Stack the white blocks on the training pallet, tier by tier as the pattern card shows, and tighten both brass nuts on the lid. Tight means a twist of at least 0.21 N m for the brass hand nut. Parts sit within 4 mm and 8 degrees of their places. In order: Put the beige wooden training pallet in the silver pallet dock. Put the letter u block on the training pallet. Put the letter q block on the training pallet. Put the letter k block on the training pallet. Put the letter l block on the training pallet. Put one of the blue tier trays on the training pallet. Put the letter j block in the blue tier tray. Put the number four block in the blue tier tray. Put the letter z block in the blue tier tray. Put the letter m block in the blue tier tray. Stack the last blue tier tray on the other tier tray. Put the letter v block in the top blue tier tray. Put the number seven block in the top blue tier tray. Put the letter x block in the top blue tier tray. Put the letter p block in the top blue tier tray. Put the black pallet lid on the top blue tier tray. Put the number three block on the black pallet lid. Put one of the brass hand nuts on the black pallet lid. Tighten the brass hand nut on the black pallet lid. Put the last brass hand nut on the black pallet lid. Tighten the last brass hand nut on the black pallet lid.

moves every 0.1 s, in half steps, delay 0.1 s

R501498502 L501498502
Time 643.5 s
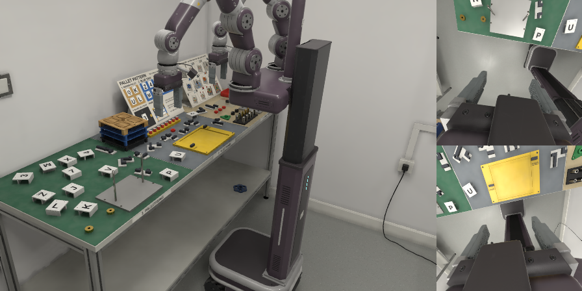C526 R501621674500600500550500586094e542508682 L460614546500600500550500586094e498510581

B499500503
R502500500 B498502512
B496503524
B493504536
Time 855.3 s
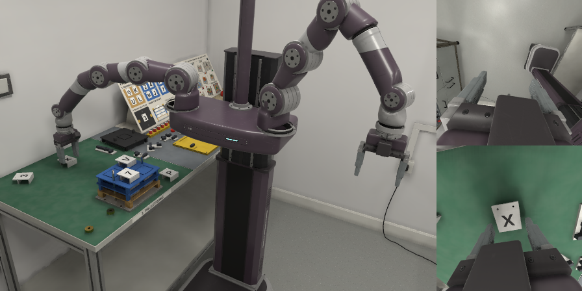C526 R340701614500600500546500589068e391599600 L612629470500600500412500548094e577524506

R500514500
R500508500
hold
hold
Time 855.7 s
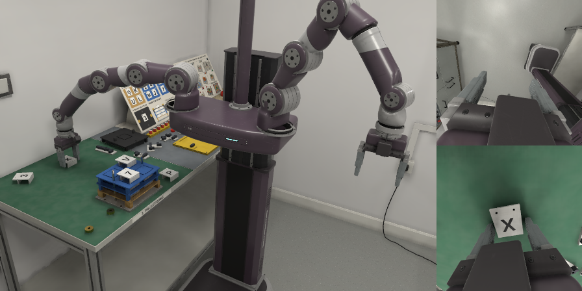C526 R340705614500600500546500589068e391603600 L612629470500600500412500548094e577524506

R502498499500500500460
R502498499500500500460
R500498500500500500460
R500498500500500500490
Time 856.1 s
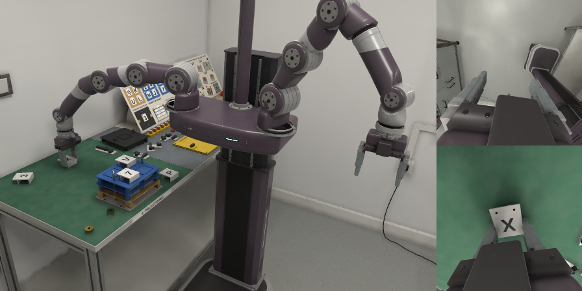C526 R340705614500600500546500589052e391604600 L612629470500600500412500548094e577524506

R502498500500500500490
R502498500500500500490
hold
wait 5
R503498497
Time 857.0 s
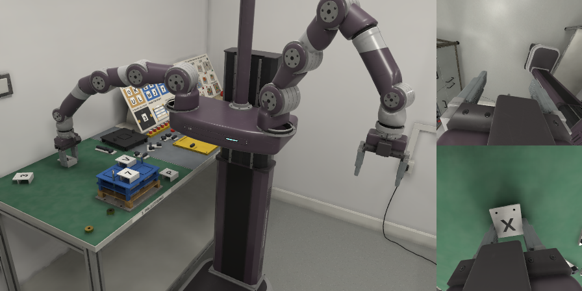C526 R340705614500600500546500589052e392604600 L612629470500600500412500548094e577524506

hold
hold
hold
R500496500
R500492500
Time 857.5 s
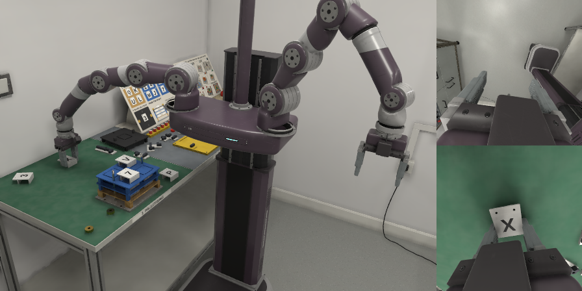C526 R340705614500600500546500589052e391603600 L612629470500600500412500548094e577524506

R500488500
R502484500
R502478500
R502472499
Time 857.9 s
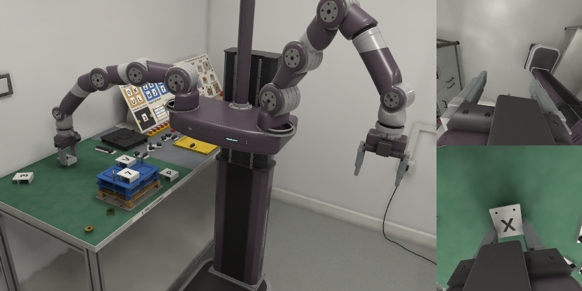C526 R340702614500600500546500589052e391601600 L612629470500600500412500548094e577524506

R500460500
R502450499
R507438496
R517432490
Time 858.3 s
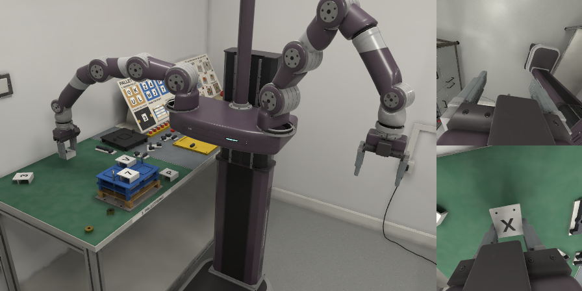C526 R340694614500600500546500589052e391593600 L612629470500600500412500548094e577524506

R529434483
R539442477
R547450469
R555460462
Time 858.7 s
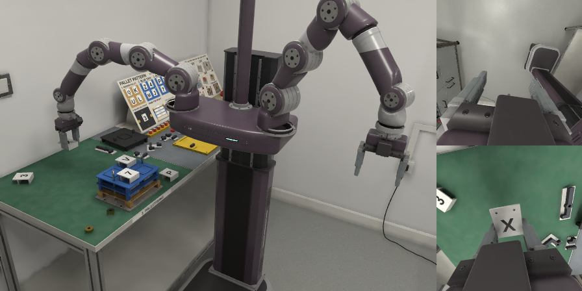C526 R346681610499600500546500589052e393576598 L612629470500600500412500548094e577524506

R557468461
R560472459499502498500
R562476460e518446480 Le500500500
R562480460
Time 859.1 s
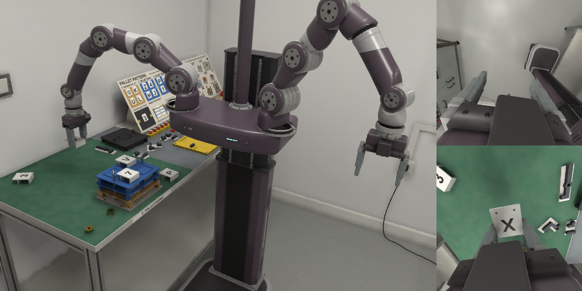C526 R358674601499600500546500589052e398562594 L612629470500600500412500548094e577524506

R560482459
R560480459
R562480458
R562480458500502498500
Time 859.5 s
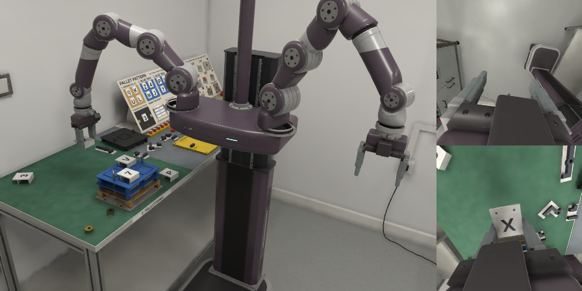C526 R371670593499600500546500589052e403552589 L612629470500600500412500548094e577524506

R562482460
R564484460
R563484462498502500500
R563486462
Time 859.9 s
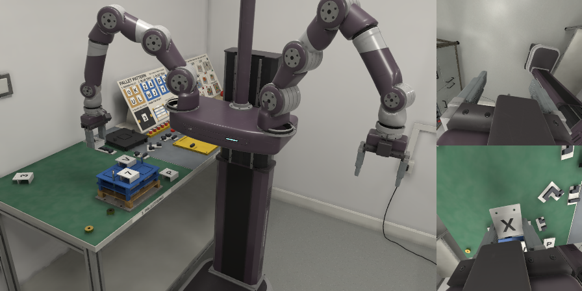C526 R384666584500600501547500588052e409545583 L612629469500600500412500548094e577524506

R563488462
R565492463
R565496465
R565498465
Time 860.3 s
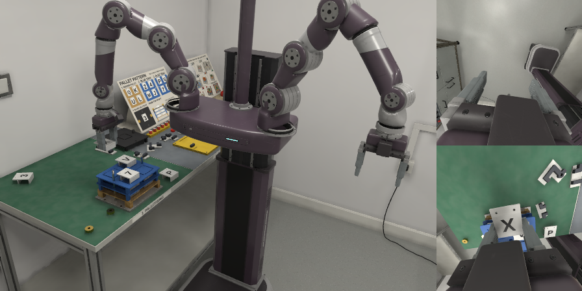C526 R399664575499600500548500588052e416539576 L612629469500600500412500548094e577524506

R567498465
R566498467
R567500470
R567500472e523496467
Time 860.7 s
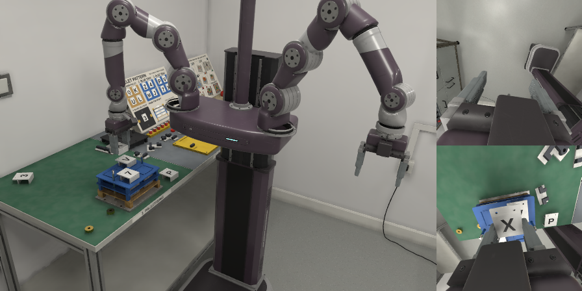C526 R412664568500600500548500588052e419537571 L612629469500600500412500548094e577524506

R565500479
R564502485
R555506493e521506481
R544510497e525510490 Le497504505
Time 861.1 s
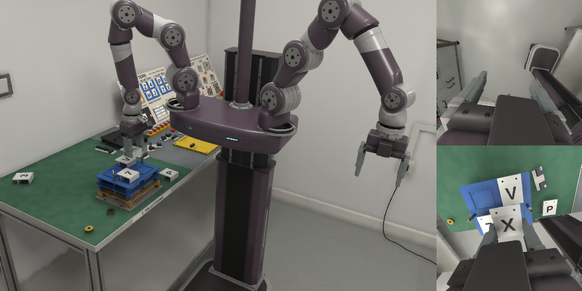C526 R426664564499600500548500588052e423537564 L612629469500600500412500548094e578524506

R535518501
R525524500
R515528500e487532486 Le500498500
R506530500
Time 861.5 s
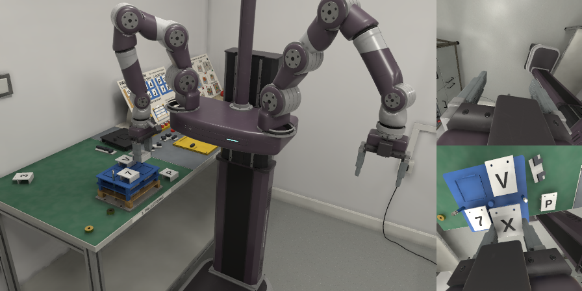C526 R433669563500600500548500588052e425541560 L612629469500600500412500548094e577524506

R501526502
R500522502
R500518502 L500498502
R500514502
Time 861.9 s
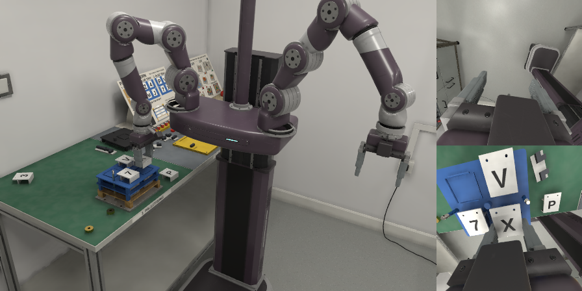C526 R433674563500600500548500588052e422548558 L612629469500600500412500548094e577524506

R500508502
R500506500
hold
hold
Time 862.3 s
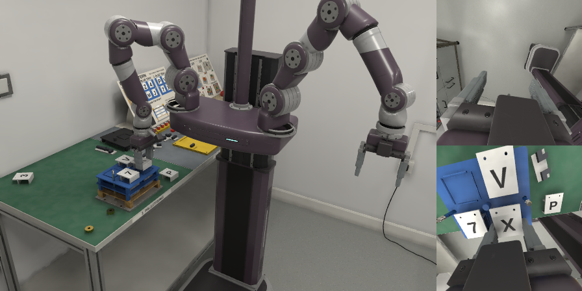C526 R433676563500600500548500588052e420551557 L612629469500600500412500548094e577524506

hold
hold
hold
R497500503
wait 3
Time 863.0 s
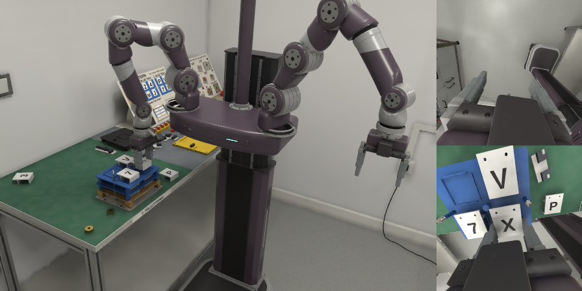C526 R433676563500600500548500588052e420551558 L612629469500600500412500548094e577524506

hold
R500500502
R501502502
R501504502
R501504502
R502506500
